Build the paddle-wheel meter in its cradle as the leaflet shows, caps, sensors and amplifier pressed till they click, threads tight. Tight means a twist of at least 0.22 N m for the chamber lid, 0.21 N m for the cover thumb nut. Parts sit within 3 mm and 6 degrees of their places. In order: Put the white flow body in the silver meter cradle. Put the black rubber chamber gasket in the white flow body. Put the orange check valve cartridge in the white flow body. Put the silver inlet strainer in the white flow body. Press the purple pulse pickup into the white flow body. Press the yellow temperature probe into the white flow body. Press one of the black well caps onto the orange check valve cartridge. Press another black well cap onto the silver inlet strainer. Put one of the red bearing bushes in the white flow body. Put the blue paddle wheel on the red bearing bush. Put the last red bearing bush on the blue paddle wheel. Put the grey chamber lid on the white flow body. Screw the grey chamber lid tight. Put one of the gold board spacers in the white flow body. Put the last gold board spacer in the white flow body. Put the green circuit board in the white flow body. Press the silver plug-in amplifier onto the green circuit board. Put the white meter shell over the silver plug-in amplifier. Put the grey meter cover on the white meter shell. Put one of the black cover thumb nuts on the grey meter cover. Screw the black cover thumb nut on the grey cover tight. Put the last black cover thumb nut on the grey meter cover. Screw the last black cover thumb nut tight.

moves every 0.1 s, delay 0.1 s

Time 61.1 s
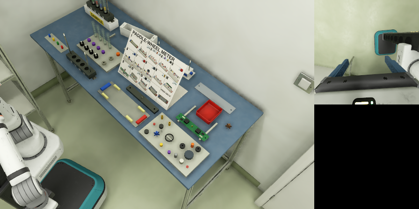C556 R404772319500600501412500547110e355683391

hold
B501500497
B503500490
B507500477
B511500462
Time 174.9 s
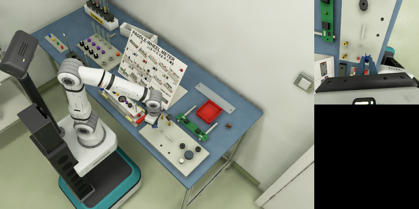C556 R497816438500600500451500413011e412724445

R472466530500507500500
R469473534500508501500
R466479537500508501500
R464486539501509501500
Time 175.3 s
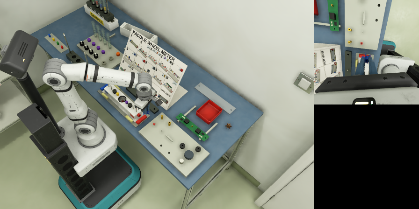C556 R486802450501600499442500418011e396725445

R463492540501509500500
R463498540501509500500
R463503541501509501500
R463510540501509501500
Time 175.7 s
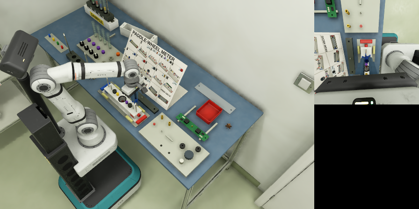C556 R470799466501600500432500426011e383727438

R465517539501509501500
R467525536501508501500
R471532532501507501500
R479535524500506501500
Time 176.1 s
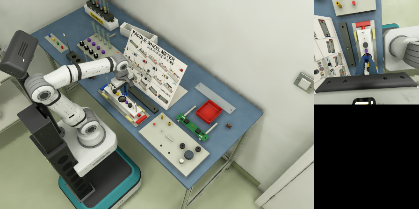C556 R456807481500600500424500435011e382729428

R487534515
R494527508501502500500
R497518503
R499510501
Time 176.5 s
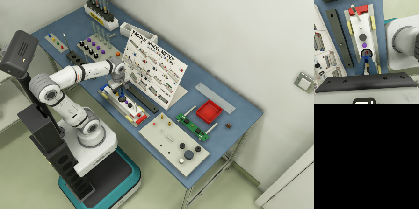C556 R451819486500600500421500439011e388728427

R500505500
R500502500
hold
hold
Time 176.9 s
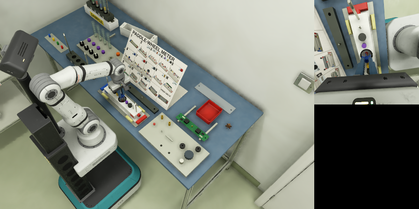C556 R451821486500600500421500439011e388727427

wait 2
R501501500
R501503500
R500505500
R500506500
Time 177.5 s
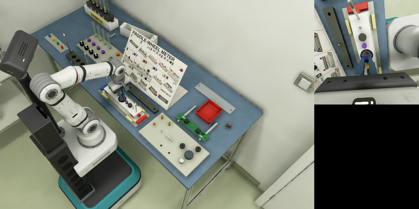C556 R451822486500600500421500439011e388727428

R500506500
R500506500
R500506500
R500506500
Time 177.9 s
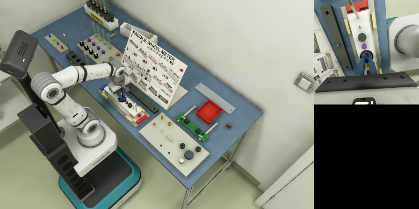C556 R451825486500600500421500439011e389727429

R500506500
R500506500
R500506500
R500506500
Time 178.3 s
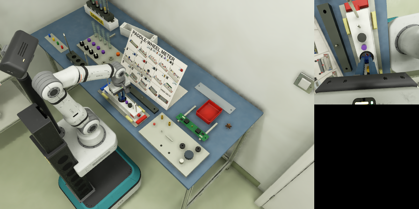C556 R451827486500600500421500439011e390727430

R500506500
R500506500
R500505500
R500504500
